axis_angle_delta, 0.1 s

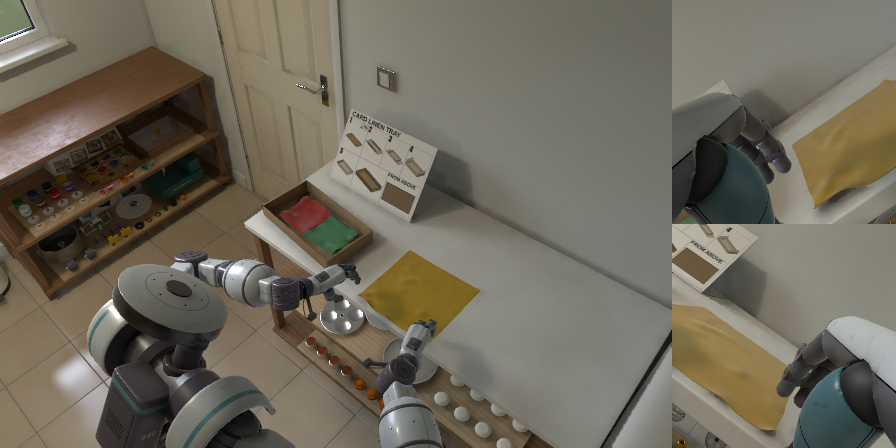R 718 -262 841, 49 12 -86, 84 20 51, 56, tips 21 20 153, 30 96 155, 6 96 154. L 700 36 865, 50 -5 -86, -86 8 -51, 56, tips 21 -20 153, 30 -96 155, 6 -96 155. Base. Camera -57 -802 2293, 47 53 -71, 71 -70 -6

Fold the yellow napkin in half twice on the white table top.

right position: 0.4 1.1 -0.3; rotation: 0.14 -0.51 -0.85 2.4; gripper: 6.1; thumb: 0.1 -0.1 0.0; index: 0.0 0.2 0.0; middle: 0.0 0.2 0.0
left position: 0.8 -1.6 -1.1; rotation: 0.15 -0.82 0.55 1.9; gripper: 6.1; thumb: 0.0 0.2 0.0; index: 0.0 -0.1 0.0; middle: 0.0 -0.2 0.0
base: 0.0 0.0 0.0
